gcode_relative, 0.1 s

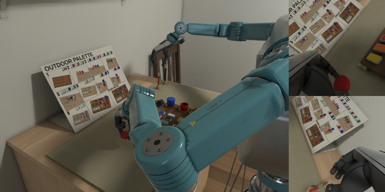R 652 -282 161, 0 0 -100, 87 50 0, 21, tips 15 29 124, 24 65 126, 6 65 125. L 504 231 67, 0 0 -100, -97 25 0, 19, tips 15 -22 124, 14 -70 125, 6 -43 68. Base. Camera 88 742 554, 49 -75 -45, -84 -55 0

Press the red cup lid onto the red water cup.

T1 G91 G1 X0.0 Y0.0 Z0.0 A0.0 B0.0 C0.0 S21.0
T2 G91 G1 X-5.6 Y-21.5 Z5.4 A0.0 B0.0 C0.0 S4.4
T2 M100 (middle) 0.0 0.0 -0.9
